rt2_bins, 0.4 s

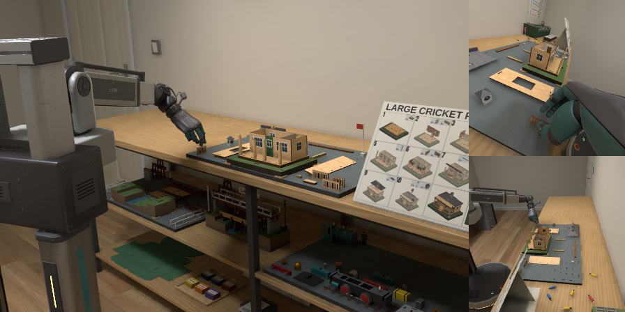R 649 -98 65, 34 -15 -93, -40 -92 0, 16, tips 15 31 122, 24 63 123, 6 62 123, -9 32 78, -18 32 70. Base. Camera -1060 -1054 550, 87 41 -27, 42 -91 -5

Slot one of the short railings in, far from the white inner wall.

0 128 128 127 128 127 128 224 128 130 128 128 128 128 128 128 128 128 128 128 128 128 128 128 128 128
